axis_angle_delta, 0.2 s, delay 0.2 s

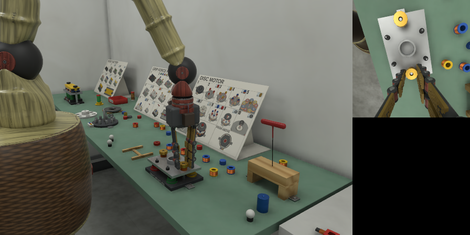R 453 -215 75, 0 -1 -100, 100 0 0, 27. Base. Camera 98 -934 449, 40 87 -28, 91 -42 -1

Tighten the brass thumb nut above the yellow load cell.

position: 0.1 0.2 0.1; rotation: 0.01 -0.01 -1.00 48.8; gripper: 0.0
base: 0.0 0.0 0.0
